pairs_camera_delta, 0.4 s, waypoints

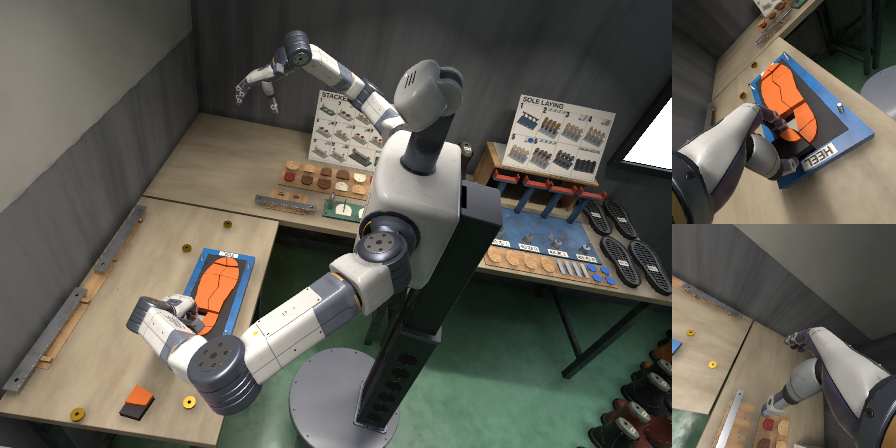R -240 -360 1257, -16 72 68, -96 -28 6, 96, tips 15 -12 123, 21 106 124, 4 106 125, -13 107 122, -28 104 102. L -402 273 1104, -13 71 69, -16 67 -72, 37, tips 15 -20 124, 23 -71 125, 6 -73 125, -10 -42 56, -22 -42 51. Camera 1066, 16 -72 -68

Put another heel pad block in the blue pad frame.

R: position x=+0 y=+0 z=+0 | L: position x=+0 y=+4 z=+3 grip=-15 thumb thumb_x=+1 thumb_y=-17 thumb_z=-4 index index_x=-1 index_y=+8 index_z=-2 middle middle_x=+0 middle_y=+9 middle_z=-2 ring ring_x=+0 ring_y=+0 ring_z=+0 little little_x=+1 little_y=+1 little_z=+1
